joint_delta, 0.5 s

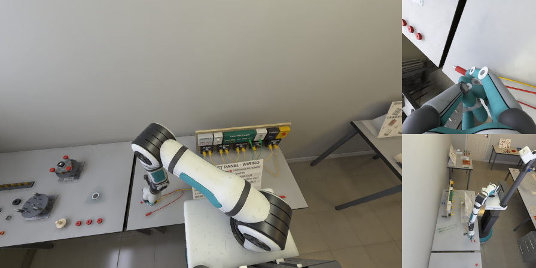R joints -51 69 105 124 26 46, 306 459 878, -8 50 -87, -47 -78 -41, 18, tips 0 33 86, 5 -5 143, -6 -11 125, -6 3 143, 18 6 101. Torso joints 937. Base. Camera 14 180 1874, 59 -9 -80, -14 -99 0

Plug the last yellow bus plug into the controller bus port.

R546523428514461586509t500495514i483510485m491491482r514487485l502501490 B500500500
